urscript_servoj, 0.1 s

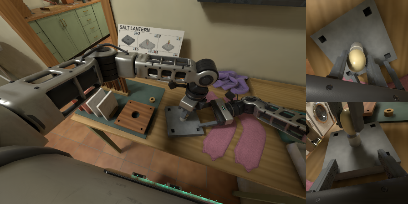R joints 57 50 -84 79 -35 68 -107, 402 -131 44, -27 88 -39, 96 29 0, 80. L joints 79 4 -90 90 79 -89 150, 382 -64 85, 0 0 -100, 90 -43 0, 35. Torso joints 463. Base. Head 14 52. Camera 112 18 469, 60 15 -79, 24 -97 0
servoj([0.9870, 0.8652, -1.4619, 1.3750, -0.6127, 1.1918, -1.8603]) # right
rq_move(70) # right
servoj([1.3818, 0.0659, -1.5721, 1.5647, 1.3833, -1.5562, 2.6216]) # left
rq_move(173) # left
set_torso([0.463])
set_base([0.000, 0.000, 0.0000])
set_head([0.2453, 0.9064])

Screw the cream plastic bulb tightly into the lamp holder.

servoj([0.9847, 0.8640, -1.4666, 1.3717, -0.6216, 1.1867, -1.8623]) # right
servoj([1.3814, 0.0661, -1.5719, 1.5641, 1.3831, -1.5561, 2.6206]) # left
rq_move(176) # left
